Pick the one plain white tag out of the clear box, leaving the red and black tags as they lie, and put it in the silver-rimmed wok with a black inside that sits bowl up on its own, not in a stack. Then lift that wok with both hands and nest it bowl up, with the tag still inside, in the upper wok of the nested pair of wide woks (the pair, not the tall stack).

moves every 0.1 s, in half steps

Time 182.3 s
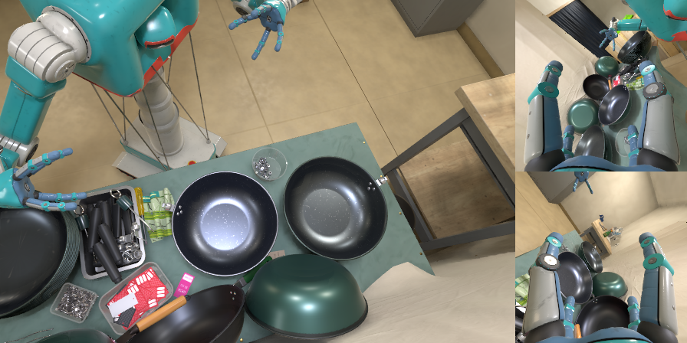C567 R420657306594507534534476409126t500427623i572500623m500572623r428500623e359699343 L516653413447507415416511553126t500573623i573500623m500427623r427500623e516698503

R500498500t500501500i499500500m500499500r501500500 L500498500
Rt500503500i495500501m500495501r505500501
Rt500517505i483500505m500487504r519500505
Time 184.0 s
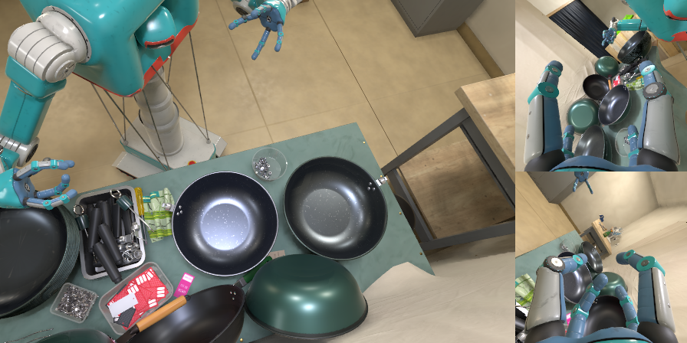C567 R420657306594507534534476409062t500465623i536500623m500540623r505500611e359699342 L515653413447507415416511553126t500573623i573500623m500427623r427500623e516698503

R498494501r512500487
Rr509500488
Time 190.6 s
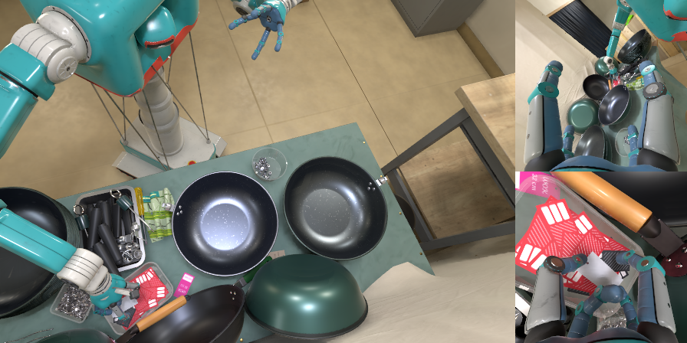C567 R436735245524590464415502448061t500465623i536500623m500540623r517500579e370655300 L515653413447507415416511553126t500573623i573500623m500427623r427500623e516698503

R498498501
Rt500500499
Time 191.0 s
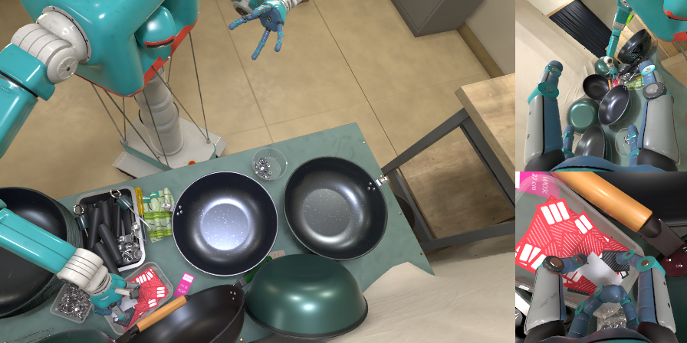C567 R436735245524590464415502448061t500465623i536500623m500540623r517500579e369655300 L516653413447507415416511553126t500573623i573500623m500427623r427500623e516698503

hold
Rt500500501
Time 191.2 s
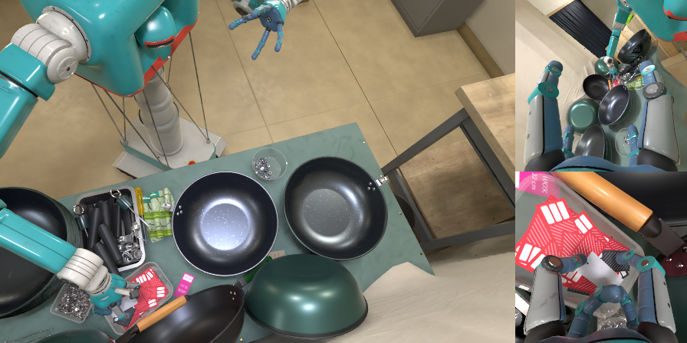C567 R436735245524590464415502448062t500465622i536500623m500540623r517500579e369655300 L516653413447507415416511553126t500573623i573500623m500427623r427500623e516698503

R500496500t500501501m500501500
Rt500501501m500500501
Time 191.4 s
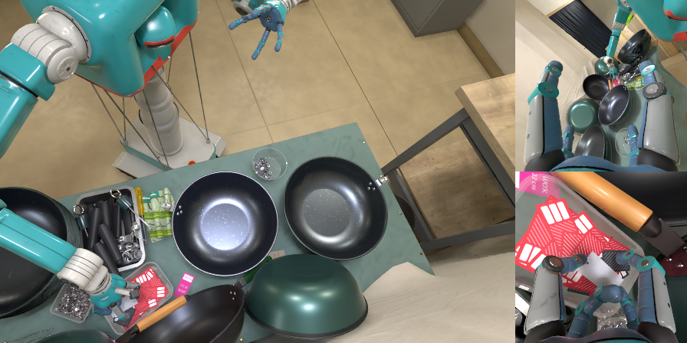C567 R436735245524590464415502448062t500465623i536500623m500540622r517500579e369655300 L516653413447507415416511553126t500573623i573500623m500427623r427500623e516698503

Rt500501501m500499501
hold
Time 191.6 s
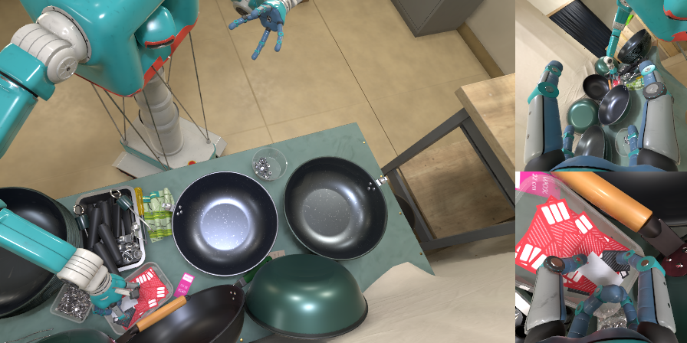C567 R436735245524590464415502448062t500466623i536500623m500540623r517500579e369655300 L516653413447507415416511553126t500573623i573500623m500427623r427500623e516698503

Rm500498500
Rm500497500
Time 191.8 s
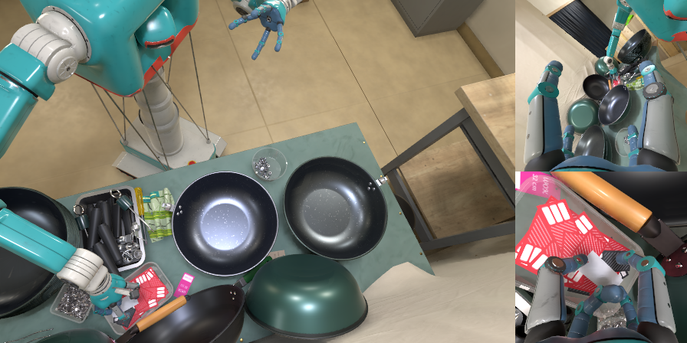C567 R436735245524590464415502448060t500466624i536500623m500540623r517500579e369655300 L516653413447507415416511553126t500573623i573500623m500427623r427500623e516698503

Rt500499499
Rt500498499m500497500
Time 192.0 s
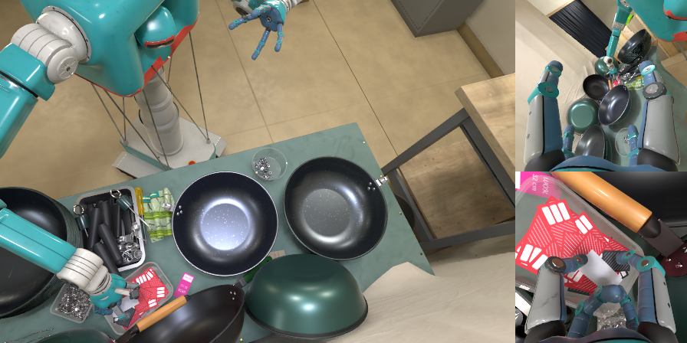C567 R436735245524590464415502448059t500466624i536500623m500538623r517500579e369655300 L516653413447507415416511553126t500573623i573500623m500427623r427500623e516698503

Rt500498499
Rm500497500
